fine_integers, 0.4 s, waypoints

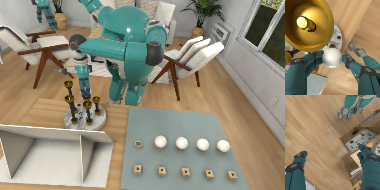R 353 -305 325, 0 0 -100, 0 100 0, 126, tips 0 -75 146, 12 74 147, -12 74 147. L 461 149 140, 0 1 -100, -55 -84 -1, 43, tips 0 30 145, 12 -30 146, -12 -30 146. Base. Camera 833 721 646, -66 -43 -62, -60 79 10
35291,-30479,32529,16,31392,27,12610,0,-7490,14558,1151,7365,14673,-1152,7365,14673,46070,14865,14017,-30029,8935,-7,4324,0,3044,14484,1152,-2950,14617,-1151,-3029,14642,0,0,0

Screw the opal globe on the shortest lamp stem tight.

35286,-30456,32544,16,31390,28,12610,0,-7487,14560,1152,7360,14675,-1151,7360,14675,46041,14912,14016,-25888,17720,-37,2868,0,1010,13824,1152,-1412,14229,-1152,-1359,14245,0,0,0
